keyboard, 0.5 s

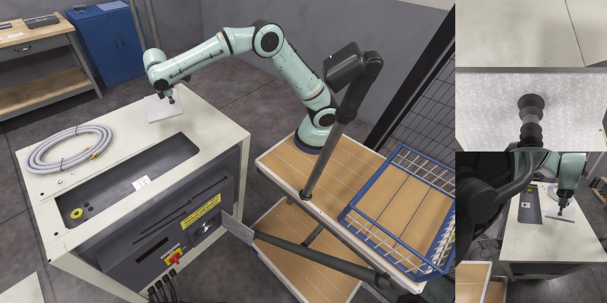R -238 555 783, 6 97 23, 52 17 -84, 0. Camera 1745, 0 74 67, 100 0 0

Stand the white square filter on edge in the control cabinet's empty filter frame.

> d47 r15 s109 i12 q12 l5
